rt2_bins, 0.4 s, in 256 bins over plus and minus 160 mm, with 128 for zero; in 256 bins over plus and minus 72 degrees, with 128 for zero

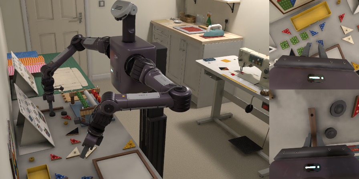R 451 -472 23, 1 0 -100, 0 100 0, 17. L 417 375 211, 37 -21 -91, -50 -87 0, 29. Base. Camera 640 1441 997, -36 -84 -41, -92 39 1

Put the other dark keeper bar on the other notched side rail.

0 126 129 188 128 128 128 255 128 128 128 128 128 128 188 128 128 128
